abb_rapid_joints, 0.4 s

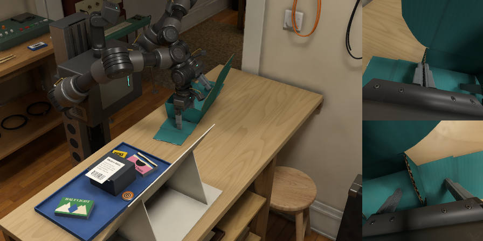R joints 129 -2 -113 85 -69 39 167, 523 -11 865, 5 1 -100, 16 -99 0, 110. L joints 148 19 -120 134 -69 -4 29, 503 198 917, 68 14 -72, 20 -98 0, 3. Torso joints 456. Base. Camera 1380 -1246 1879, -48 67 -56, 82 57 -1
T_ROB_R: MoveAbsJ [129.3,-1.6,-113.4,84.6,-68.6,38.8,166.7], vmax, fine, tool0;
T_ROB_R: g_MoveTo 110.0;
T_ROB_L: MoveAbsJ [148.1,18.5,-120.3,134.4,-69.2,-4.0,29.4], vmax, fine, tool0;
T_ROB_L: g_MoveTo 3.0;
Set_torso [456.4];
Set_base [0.0,0.0,0.0];

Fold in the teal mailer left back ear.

T_ROB_R: MoveAbsJ [128.2,-1.6,-113.4,84.9,-68.3,37.3,168.5], vmax, fine, tool0;
T_ROB_R: g_MoveTo 109.7;
T_ROB_L: MoveAbsJ [148.0,18.1,-119.8,135.5,-68.9,-3.5,30.7], vmax, fine, tool0;
T_ROB_L: g_MoveTo 5.3;
Set_base [-0.2,0.0,0.0];
